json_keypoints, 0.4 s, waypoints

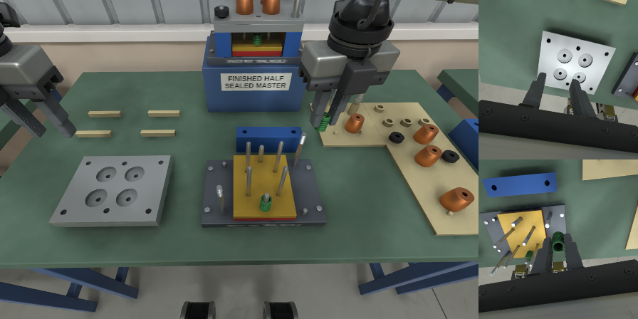R 405 -145 166, 0 -1 -100, 15 -99 1, 19. L 370 300 173, 0 0 -100, 0 -100 0, 39. Base. Head 0 52. Camera 115 0 419, 62 0 -79, 0 -100 0
{"right": {"points": [404.9, -144.5, 285.8, 401.8, -125.8, 165.7, 407.7, -164.6, 165.9]}, "left": {"points": [369.6, 299.3, 293.5, 369.9, 270.0, 173.4, 370.0, 329.3, 173.5]}, "base": [0.0, 0.0, 0.000], "head": [0.001, 0.907]}

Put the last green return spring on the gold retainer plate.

{"right": {"points": [412.3, -49.9, 258.4, 412.6, -39.4, 138.4, 413.0, -59.4, 138.4]}, "left": {"points": [369.6, 299.6, 293.0, 369.9, 270.2, 173.0, 370.0, 329.4, 173.1]}, "base": [0.3, 0.0, 0.000], "head": [0.000, 0.906]}
